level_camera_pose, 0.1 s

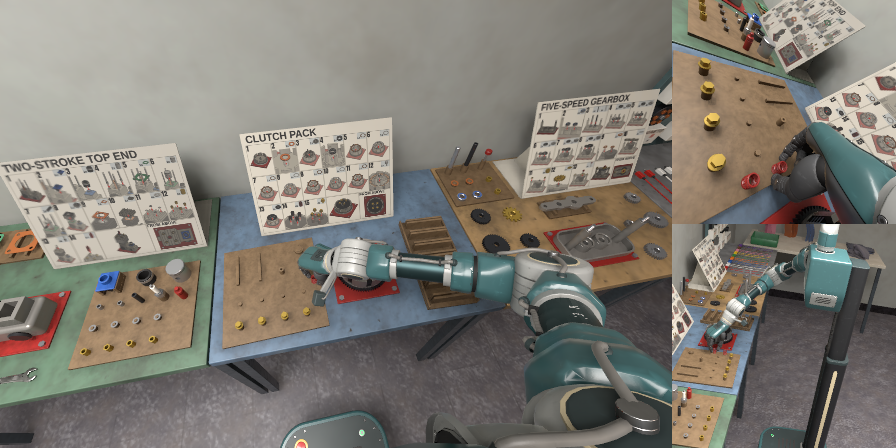R -60 697 343, -2 100 4, -83 -3 56, 9, tips 15 30 125, 16 65 126, 7 44 67, -10 42 60, -21 40 54. Base. Head -11 53. Camera 1527, 0 80 60, 100 0 0
R485674336498600504417497556009t500500500i500500500m500500500r500500500l500500500 B500500500 E500500

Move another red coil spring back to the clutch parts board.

R485674336498600504417497556014t500497500i499502500m500500505r500500502l500500502
